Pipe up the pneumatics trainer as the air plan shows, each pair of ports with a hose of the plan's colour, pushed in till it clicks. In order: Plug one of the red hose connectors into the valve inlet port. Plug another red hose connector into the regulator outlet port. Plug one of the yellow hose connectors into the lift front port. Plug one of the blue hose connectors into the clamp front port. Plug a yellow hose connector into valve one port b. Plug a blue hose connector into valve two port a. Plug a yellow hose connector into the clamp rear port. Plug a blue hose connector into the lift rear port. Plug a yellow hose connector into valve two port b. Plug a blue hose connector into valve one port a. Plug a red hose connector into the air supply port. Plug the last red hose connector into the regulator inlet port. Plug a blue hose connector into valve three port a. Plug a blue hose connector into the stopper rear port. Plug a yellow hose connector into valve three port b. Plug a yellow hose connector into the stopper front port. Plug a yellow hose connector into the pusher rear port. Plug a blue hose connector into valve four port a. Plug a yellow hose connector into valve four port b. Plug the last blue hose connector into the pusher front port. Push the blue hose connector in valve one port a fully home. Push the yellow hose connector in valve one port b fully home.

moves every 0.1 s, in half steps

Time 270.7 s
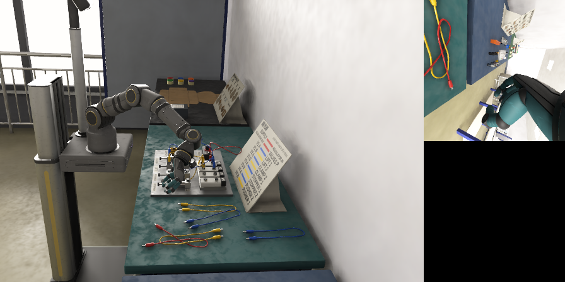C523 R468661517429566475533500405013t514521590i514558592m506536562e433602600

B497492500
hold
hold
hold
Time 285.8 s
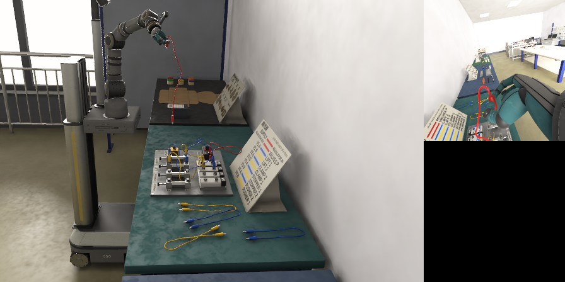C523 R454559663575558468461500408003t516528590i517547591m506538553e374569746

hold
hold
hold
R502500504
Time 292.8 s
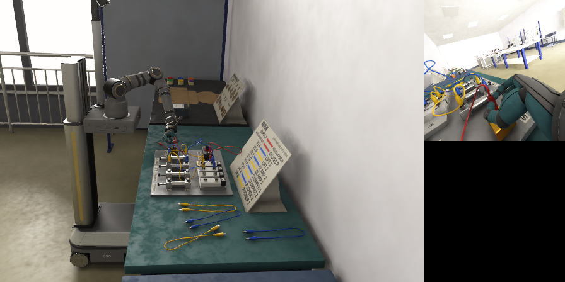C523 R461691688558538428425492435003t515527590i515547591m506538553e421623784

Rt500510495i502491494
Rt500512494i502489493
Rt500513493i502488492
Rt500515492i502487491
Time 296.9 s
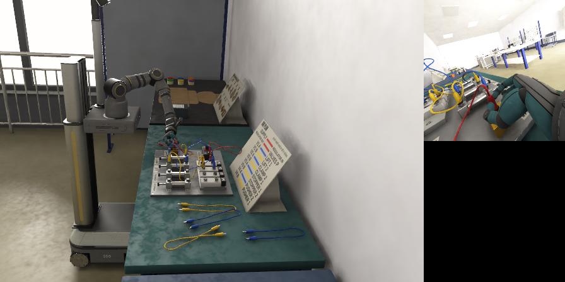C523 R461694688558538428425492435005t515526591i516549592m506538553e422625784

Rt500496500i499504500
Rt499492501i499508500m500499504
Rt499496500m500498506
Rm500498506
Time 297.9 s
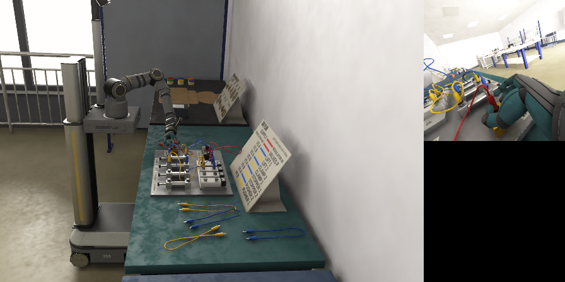C523 R461694687558538428425492435013t514521591i514558591m505536562e422625784

hold
hold
hold
R499500498
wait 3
R488482514
R478460529
R469426539503500503500
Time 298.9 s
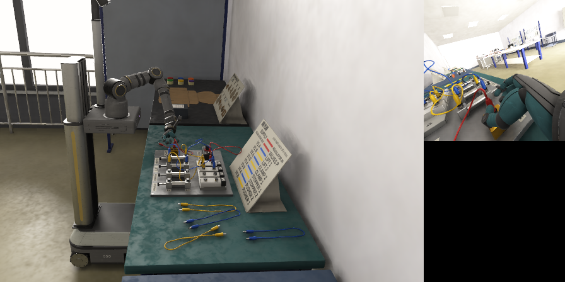C523 R460691690558538428425492434013t514521591i514558591m505536562e420623785

R469400539509502505500
R476384530520502511500
R482380519529502518500
R487380510538502523500
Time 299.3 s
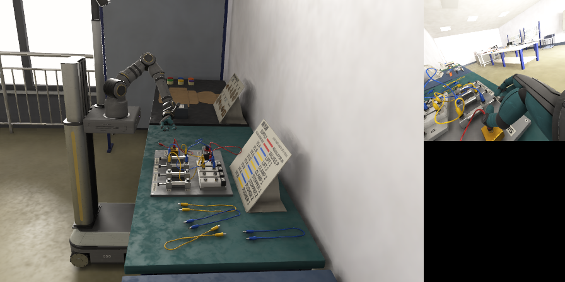C523 R456673695555549433425494434013t514522591i514558591m505536562e411602784

R490384507541502526500
R491392504541502526500
R493402503536502524500
R494418501530502520500
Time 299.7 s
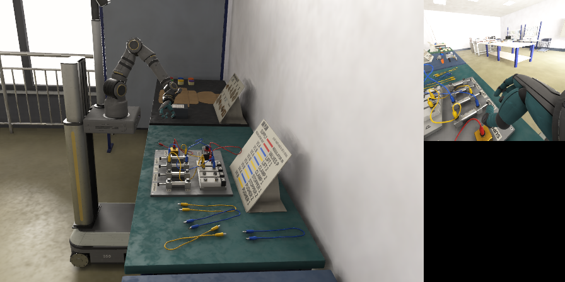C523 R454658697547569445425498434013t514522591i514558591m505536562e397579767

R496434502524502516500
R497456499517502510500
hold
hold
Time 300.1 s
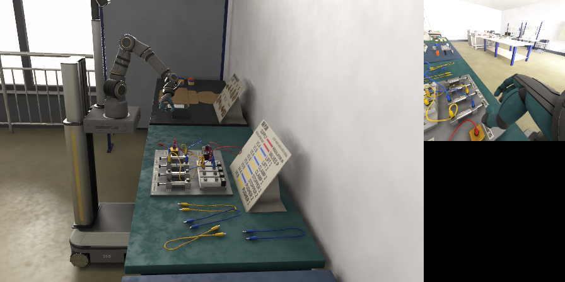C523 R453651697543576451424500434013t514522591i514558591m505536562e390574757

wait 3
R502500499
hold
R504500500
hold
hold
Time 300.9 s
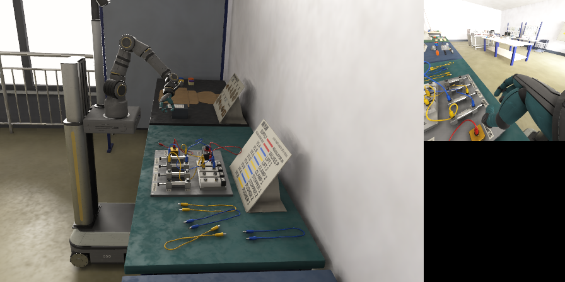C523 R454651697543576451424500435013t514522591i514558591m505536562e390574758

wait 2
R502498499
R510494498499494498500
R524484494499486494500
R540474492498474490500
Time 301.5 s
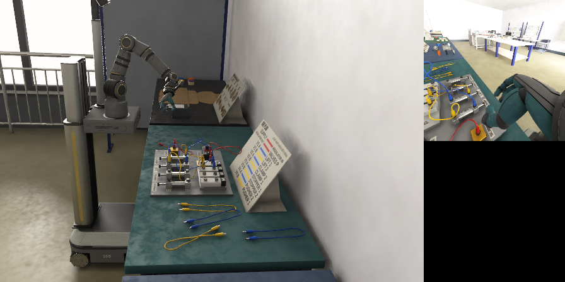C523 R455650697544576452426501433013t514522591i514558591m505536562e389573757

R559462490499460487500e470486471
R574454490500446485500e462484462
R589450495501432482500e459484450
R597454504501422482500e457486436
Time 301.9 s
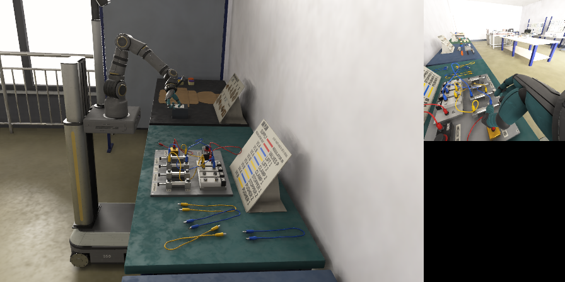C523 R465643696560572465445505417013t514522591i514558591m505536562e385571752

R602466515503410486500e462488421
R601488533502398490500e471496406
R597518559502384499500e485502393
R587552598499366509500e504512392
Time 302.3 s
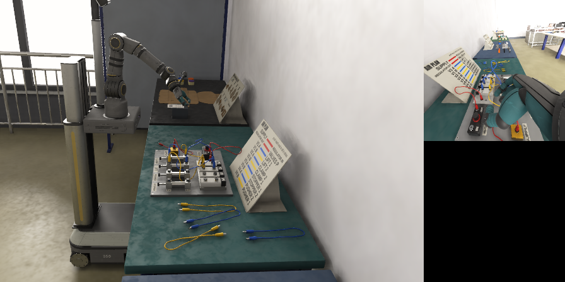C523 R481639701573568500492509401013t514522591i514558591m505536562e379570739

R573576641492344517500e525520400
R552580654484332518500e541526417
R527564630480336509500e546528430
R501548580481350502500e547530437
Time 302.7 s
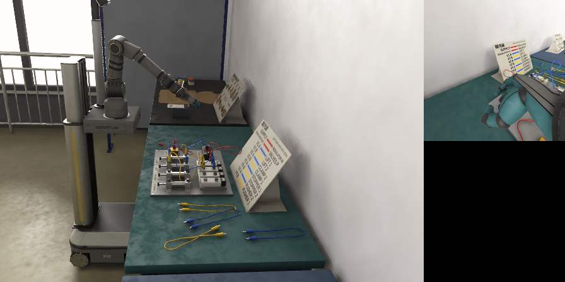C523 R490650723547575547567505426013t514522591i514558591m505536562e384573725

R478538531482364494500e546534439
R456538495485374491500e546536445
R433546474488382492500e547538452
R412552461491388493500e547538458
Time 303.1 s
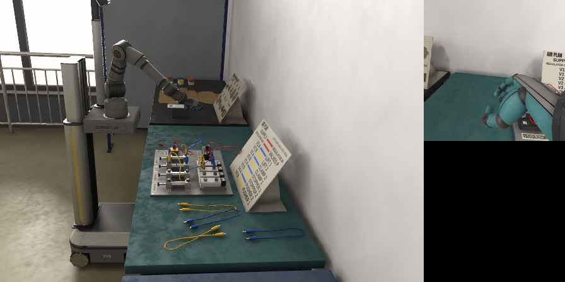C523 R485656727510579560599498486013t514522591i514558591m505536562e391578717

R396552455493396499500e546538465
R387550450496402502500e544538470
R385542449500412504500e542536476
R389534449503422507500e540532481
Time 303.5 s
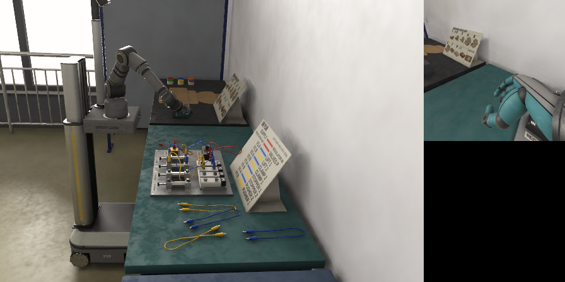C523 R468664720480581555593498538013t514522591i514558591m505536562e397584712

R399524452506434508500e536528487
R412516457507446510500e531524491
R429508465506458508500e525520493
R450502474506470508500
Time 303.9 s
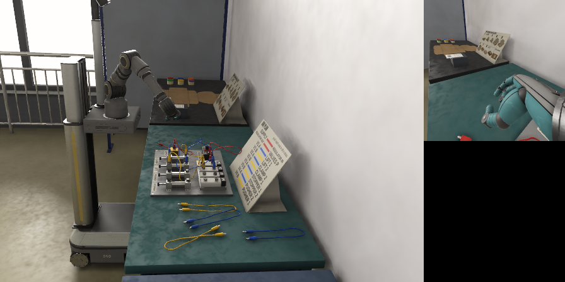C523 R453667713460578548577500564013t514522591i514558591m505536562e402587710

R470500485504480505500
hold
R495500498
hold
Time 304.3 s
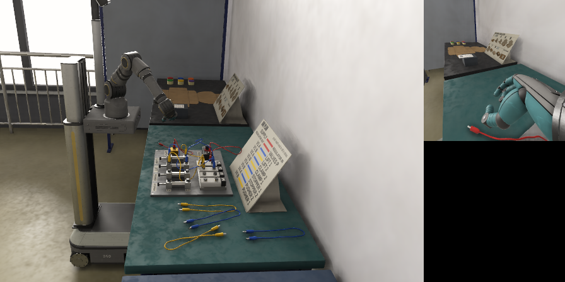C523 R449667711455577546571500571013t514522591i514558591m505536562e403589709

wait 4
R498498501
hold
hold
hold
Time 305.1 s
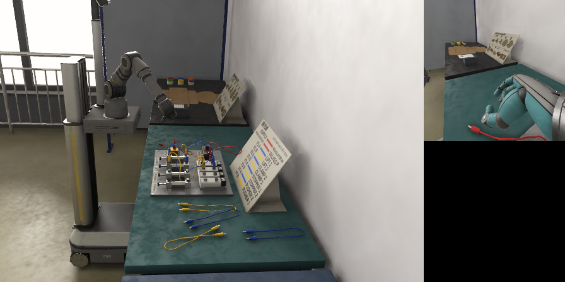C523 R448667711455577546571500571013t514522591i514558591m505536562e403588709

hold
R502532499
R502566499
R502604499
R500622500
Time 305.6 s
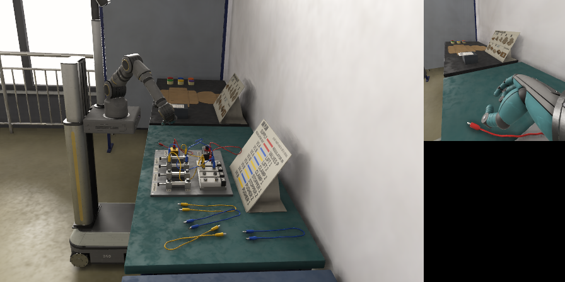C523 R448675711454576546571500571013t514522591i514558591m505536562e405592707

R501624502
R501616502
R500600500
R500582500
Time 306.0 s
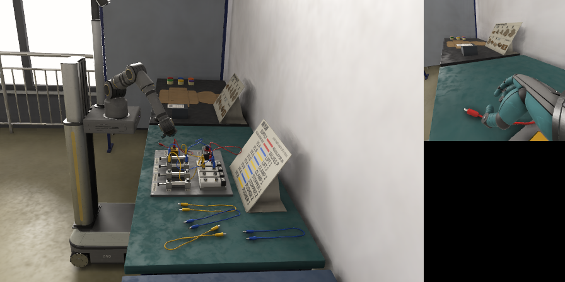C523 R448693711454576546571500571013t514522591i514558591m505536562e410603702

R500554500
hold
hold
hold
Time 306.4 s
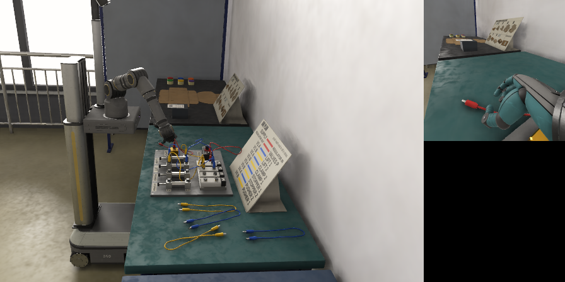C523 R448700711454576546571500571013t514522591i514558591m505536562e412607700

hold
R500500500
R497502503
R481512517497500499500
R464522533497500497500
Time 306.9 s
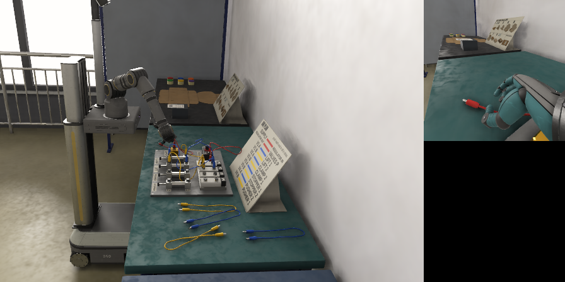C523 R447701712455577545571500571013t514522591i514558591m505536562e412607700

R455530543497500497500
R456532540497500497500
R468536531
R480536519
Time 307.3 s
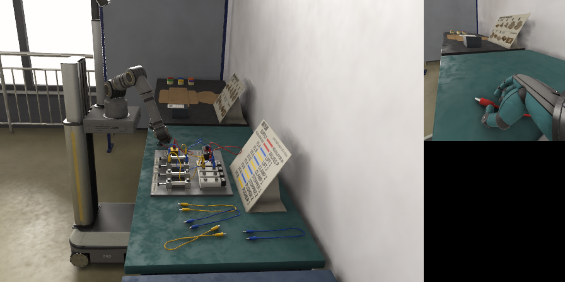C523 R441706718456578544571500571013t514522591i514558591m505536562e410605700

R489528511
hold
hold
hold
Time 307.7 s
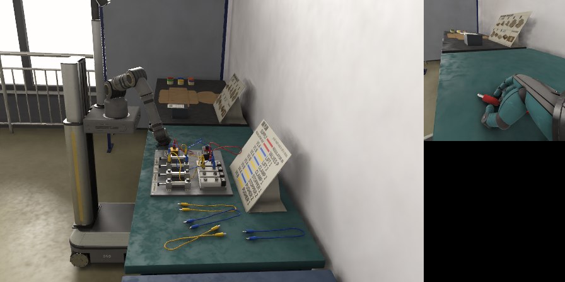C523 R440709718456578544571500571013t515522591i514558591m505536562e411606699

hold
Rt500502500i500498501
Rt500505500i500496501
Ri501496500
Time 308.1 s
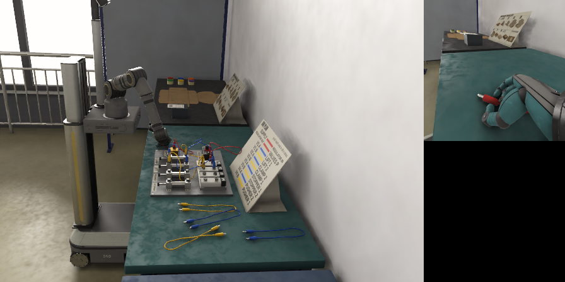C523 R440709719456578544571500571009t515524591i514555592m505536562e411606699

Ri501495500
R500502500i501495500
Ri500495500
Rt499501500i500495500
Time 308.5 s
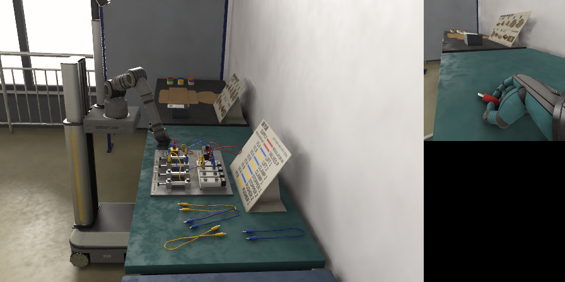C523 R440709719456578544571500571004t515526590i515550592m505536562e411606699

Rt499502500i500495500
Rt500502499i501497499
Rt501511495i502490494m500500498
Rt502518490i504483489m500500497
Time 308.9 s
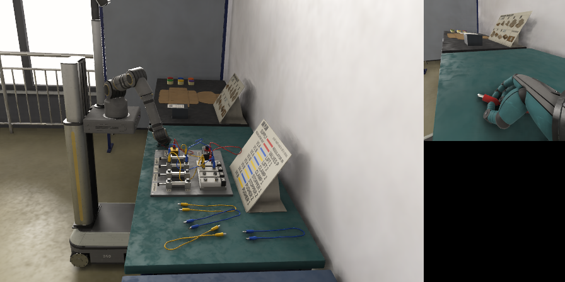C523 R440709719456578544571500571001t515528590i516547591m505536561e411606699

Rt502519489i504483488
Rt502515492i503487492m500500497
Rt501511495i502490495m500500497
Rt501508496i502492496
